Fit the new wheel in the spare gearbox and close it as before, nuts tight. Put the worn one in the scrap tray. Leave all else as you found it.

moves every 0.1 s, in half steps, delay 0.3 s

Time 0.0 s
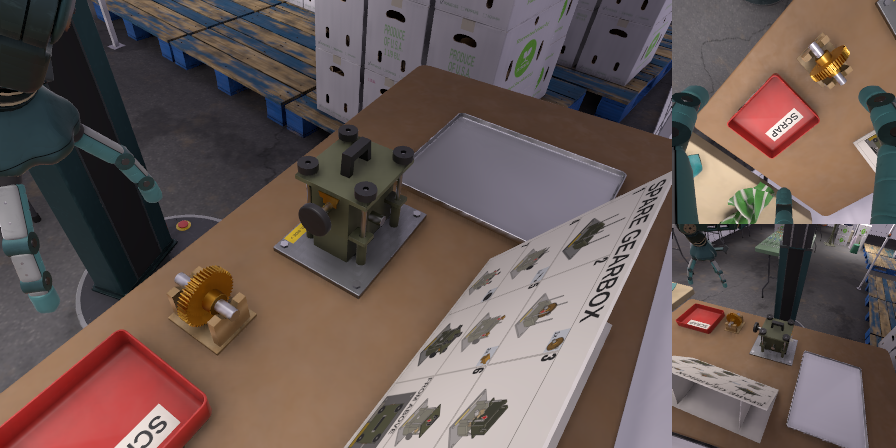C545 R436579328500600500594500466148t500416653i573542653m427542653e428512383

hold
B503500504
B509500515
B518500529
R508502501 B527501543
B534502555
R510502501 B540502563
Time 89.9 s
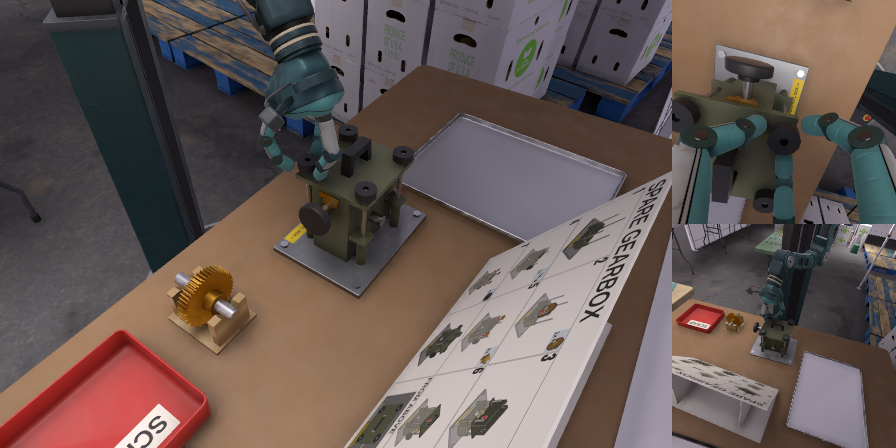C545 R490600384500600500438500578035t500475653i523513652m478513653e450549457

Rt500508497i491495496m509495496
Rt500522488i473485483m527485482
Rt500533479i463478469m537478468
R500496500500492500500t500529482i466481475m534481474
R500492500500476500500t500528483i468481476m532481476
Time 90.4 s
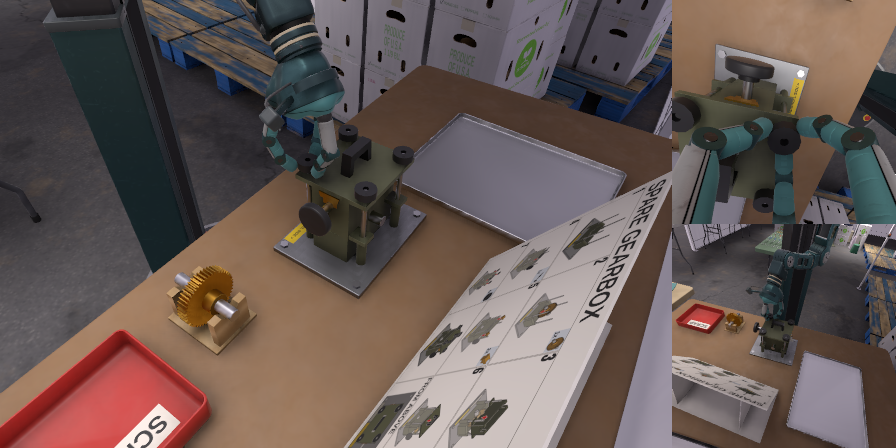C545 R490600384500600500438500578026t500479653i519511653m482511653e450549457

R500490500500460500500i467481476m533481475
R500492500500444498500t500529482i467481475m533481474
R500492502500432498500
R500492502500430500500
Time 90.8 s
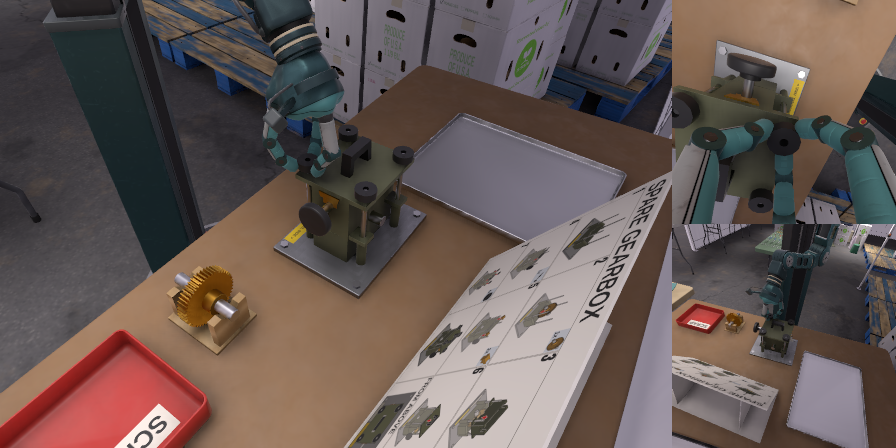C545 R490600384500600500429499570024t500480652i518510651m483510652e450549456

R500492502500430500500i466480474m534480474
R500492502500430500500
R500492502500430500500
R500494502500430500500
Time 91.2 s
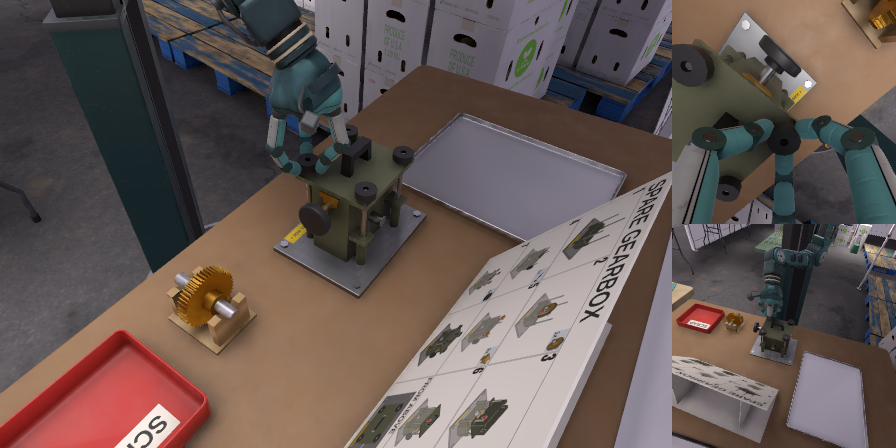C545 R490600384500600500404500527024t500480652i518510651m483510651e451548451

R500500500502432500500t500530482m535480473
R500502500502432500500t500530481i465480473
R500502500502430502500m535480472
R500500500500430502500
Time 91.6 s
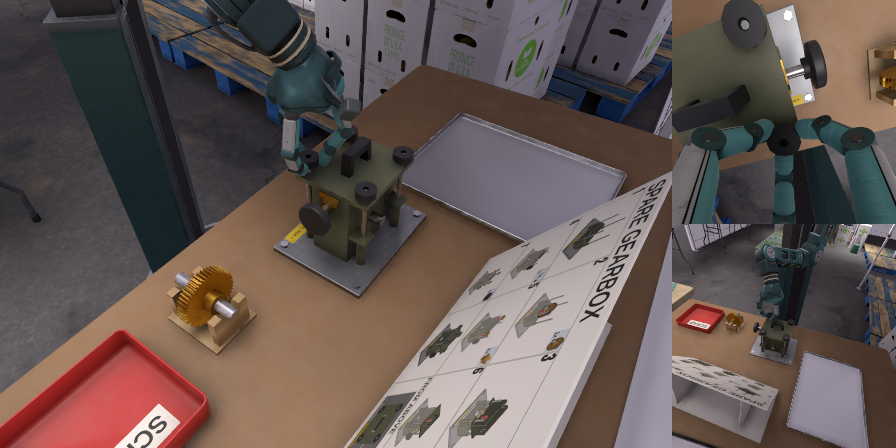C545 R490599384500600499404500473024t500480652i518510651m483510651e454545442

R498500500500448500500
R498500500502476500500
hold
hold
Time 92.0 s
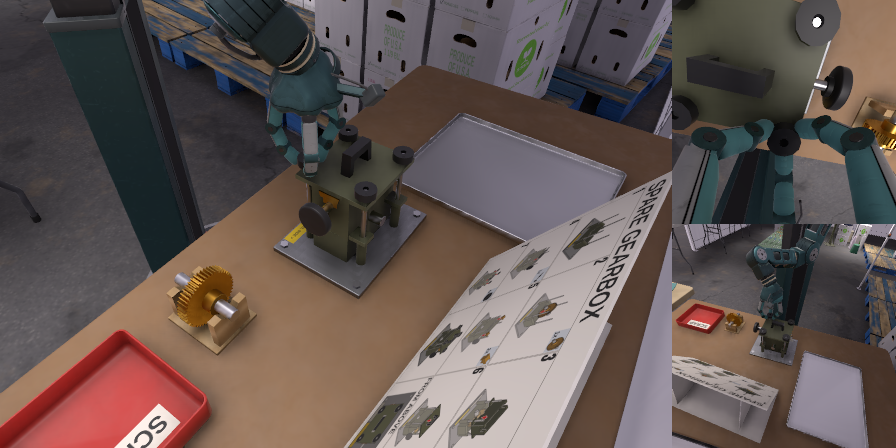C545 R490599384500600500429500429023t500480652i518510651m483510651e457542434

R500492500500506500500
R500484500500510500500
R500482502500512500500
R502482504500514500500
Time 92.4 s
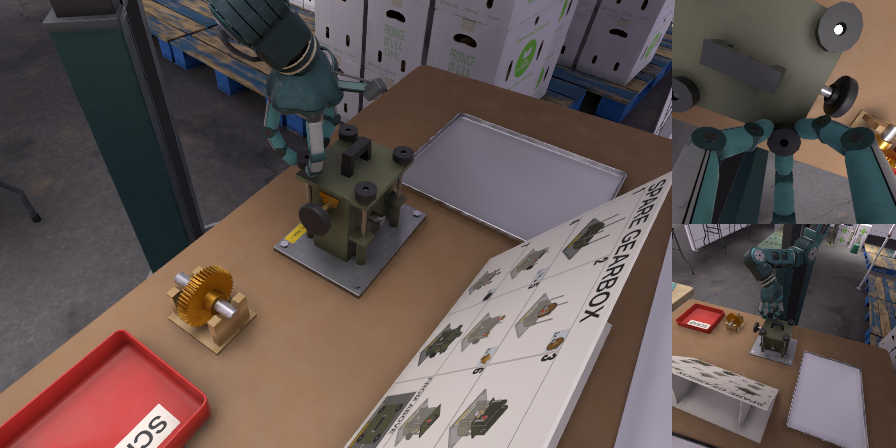C545 R490599384500600501433500425023t500480652i518510651m483510651e457542434

R505474508500518500500
R511468515500524500500
R524470528500526500500
R537476543500526500500
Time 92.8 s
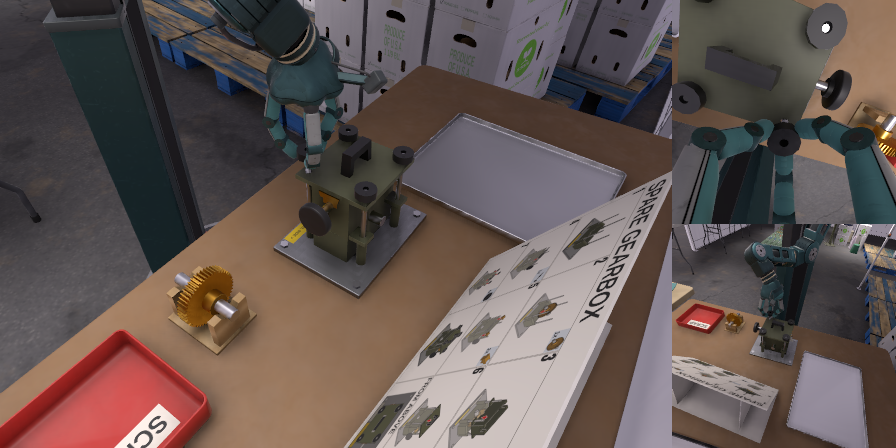C545 R490595385500600500426500433023t500480652i518510651m483510651e456543436

R551486556500524500500
R559494566500522500500
R564496569500522500500
R566498569500522500500
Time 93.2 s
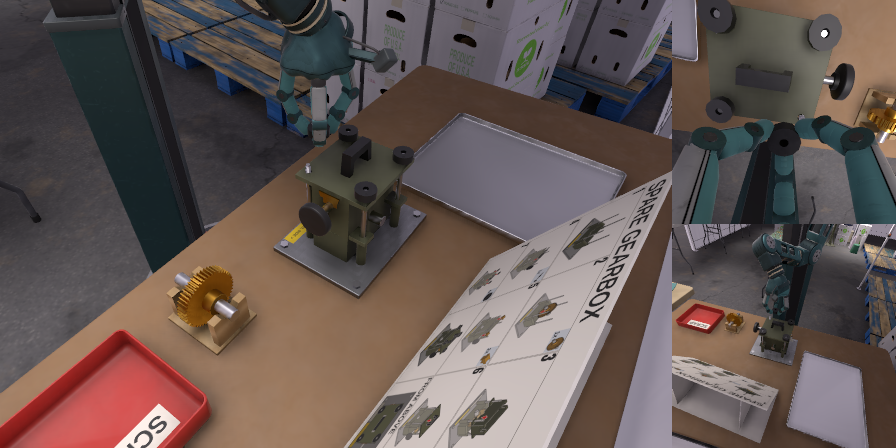C545 R497589392500600500414500448023t500480652i518510651m483510651e456545444

R564498569500522498500
R562500569500522498500
R561512563500518498500
R563524559500512498500
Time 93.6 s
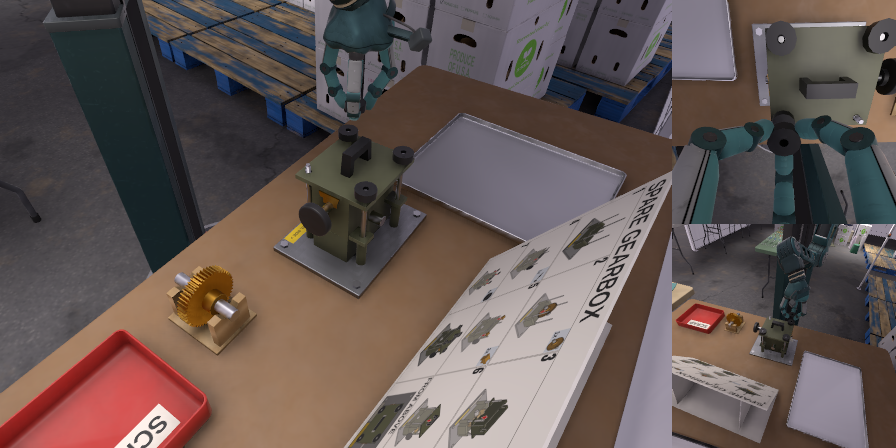C545 R511588407499600500407499464023t500480652i518510651m483510651e457547453

R564534553500508498500
R564542549502506500500
R564546547502506500500
R564548545500506498500
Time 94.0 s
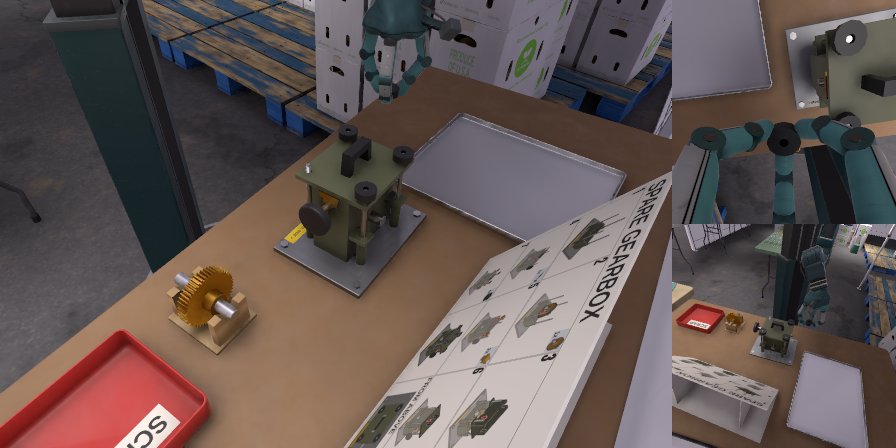C545 R525592421500600500403500475023t500480652i518510651m483510651e458548458

R564548547500506498500
R564544549500506498500t500531480i465479472m535479471
R564546551500506498500
R566546551500506498500
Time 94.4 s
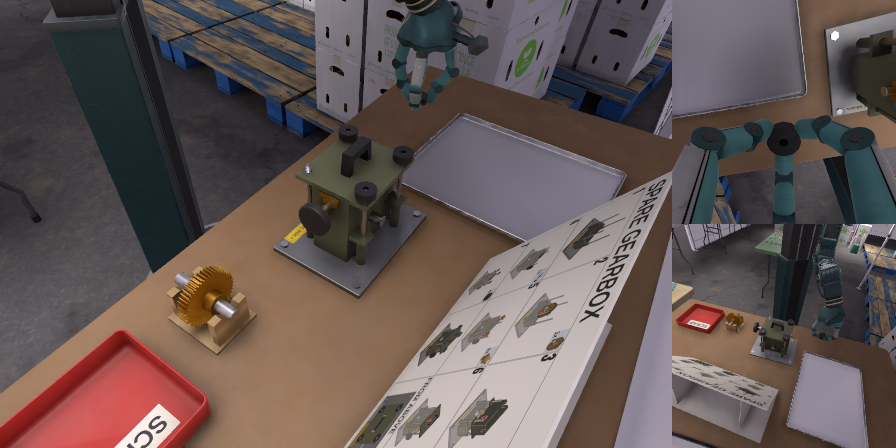C545 R539602432499600500402499480023t500480652i518510651m483510651e464547458

R568546551500506498500
R564542547500506498500t500533479i464479470m536478470
R540524529
R513506509
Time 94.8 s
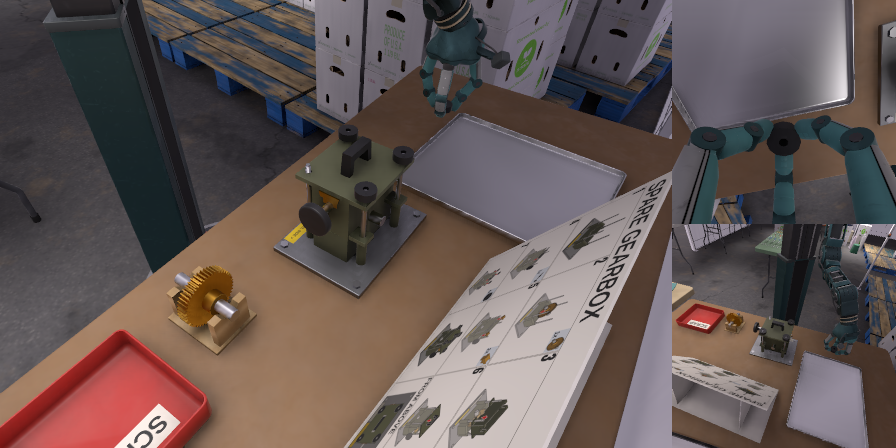C545 R554612444499600500401499485023t500480652i518510651m483510651e476544459

hold
R498498498
R500500500
hold
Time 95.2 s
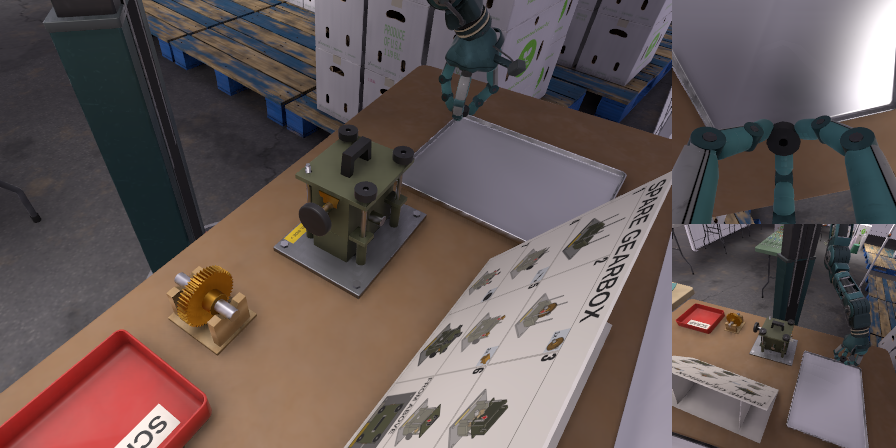C545 R561617449500600500401500487023t500480652i518510651m483510651e481541460

R502506500
R500518498i464478471m536478470e500516500
R500532498i464478471m536478470e500534500
R498538500i464478471m536478470e498544500
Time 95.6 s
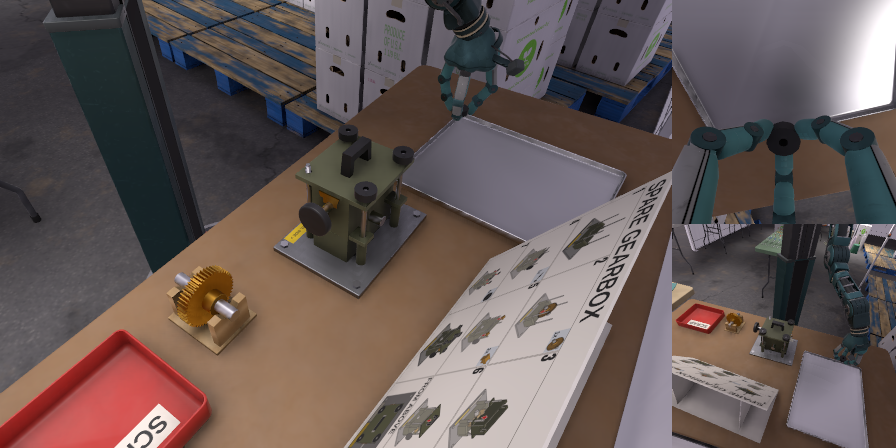C545 R561617449500600500401500487023t500480652i518510651m483510651e481541460

R500532500i464478471m536478470e500536500
R500518500i464478471m535478471e500522500
Ri465478471m535478471
Ri465478471m535478471
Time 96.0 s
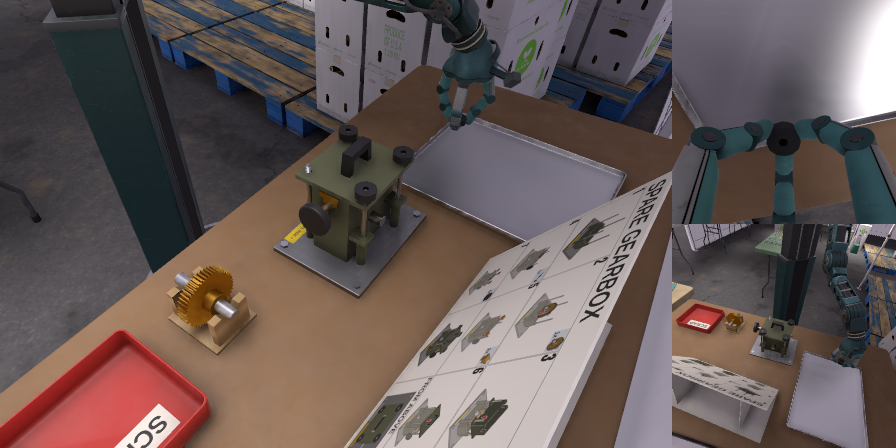C545 R560624449500600500401500487023t500480652i518510651m483510651e481549460

Ri465478471m535478471
Ri465478471m535478471
Ri465478471m535477471
R500512500i465478470m535477470
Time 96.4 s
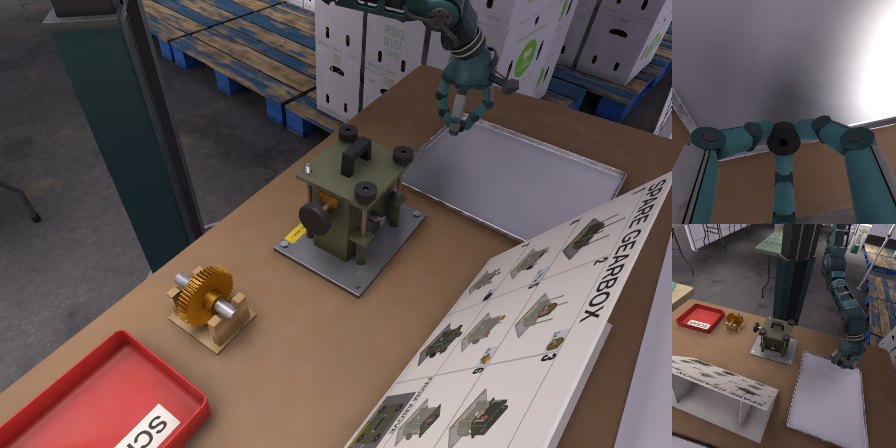C545 R560625449500600500401500487023t500480652i518510651m483510651e481550460

R500528500i465478470m535477470
R498538500i465478471m535477471
R498540500t500533478i465478471m535477470
R500534500i464478471m536477470
R502520500i465478471m535477470
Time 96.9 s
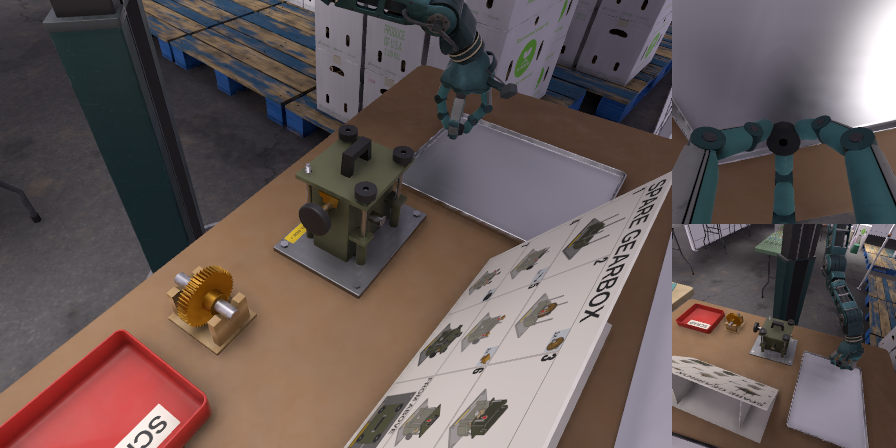C545 R561629449500600500401500487023t500480652i517510651m483510651e483549459

R500512502i464477470m536477469
R500510500t500534478i464477470m536477469
R500508500t500534477i464477469m536476468
Ri464477469m536476468
